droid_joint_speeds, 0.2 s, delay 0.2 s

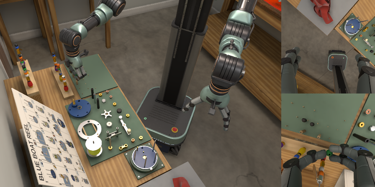R joints 20 21 70 20 -91 -78, 515 -402 92, 0 0 -100, 32 95 0, 4, tips 0 -12 129, 12 10 130, -12 9 131. L joints 55 0 57 0 -111 90, 657 237 311, 0 0 -100, 0 -100 0, 126, tips 0 75 145, 12 -74 147, -12 -74 147. Torso joints 880. Base. Camera 1242 185 1007, -63 -21 -75, -39 92 7

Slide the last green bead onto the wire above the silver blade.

[0.41, 0.06, -0.44, -0.03, 0.00, -0.18, 1.00, 0.000, 0.000, 0.000, 0.000, 0.000, 0.000, 0.000, 0.000, 0.000, 0.00, 0.00, 0.00, 0.00, 0.00, 0.00, 0.00, 0.000, 0.000, 0.000, 0.000, 0.000, 0.000, 0.000, 0.000, 0.000, 0.000, 0.000, 0.000, 0.00]
